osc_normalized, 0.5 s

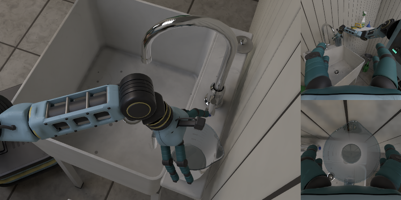R 558 -627 438, 43 -36 -83, -64 -77 0, 112, tips 19 -81 121, 19 81 122, -19 81 121, -19 -81 122. L 341 61 683, 2 -100 -7, -100 -3 8, 112, tips 19 66 131, 19 -66 131, -19 -66 131, -19 66 131. Camera 376 -824 1183, 17 41 -89, 92 -40 -1

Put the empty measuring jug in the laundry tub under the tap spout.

[0.000, 0.000, 0.000, 0.000, 0.000, 0.000, -1.00, 0.000, 0.080, 0.050, 0.000, -0.081, 0.048, 0.000, -0.078, 0.052, 0.000, 0.078, 0.052, 0.000, 0.000, 0.000, 0.000, 0.000, 0.000, -1.00, 0.000, 0.000, 0.000, 0.000, 0.000, 0.000, 0.000, 0.000, 0.000, 0.000, 0.000, 0.000]
